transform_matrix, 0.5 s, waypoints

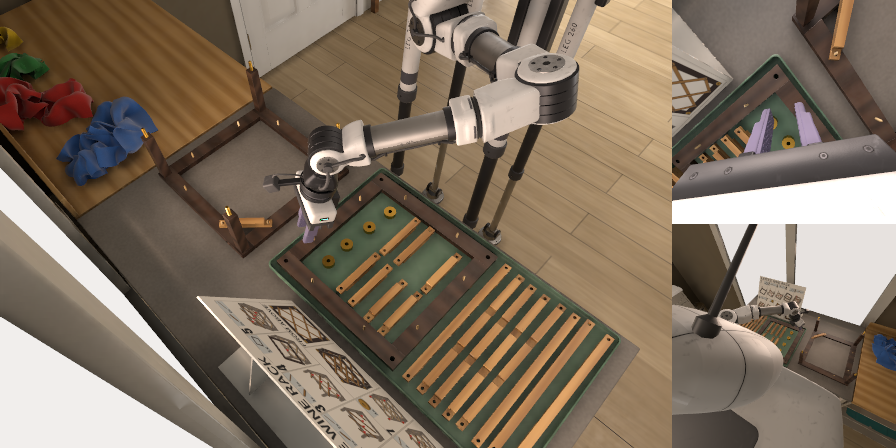R 725 83 103, 24 -11 -96, -43 -90 0, 30. Base. Camera 1024 527 934, -35 -41 -84, -72 70 -4
matrix: 0.869 -0.434 0.239 0.725 -0.419 -0.901 -0.113 0.083 0.264 -0.002 -0.964 0.103; gripper: 0.030
base: 0.000 0.000 0.000

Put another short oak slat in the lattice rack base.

matrix: 0.960 -0.104 0.260 0.684 -0.101 -0.995 -0.024 0.227 0.261 -0.003 -0.965 0.093; gripper: 0.025
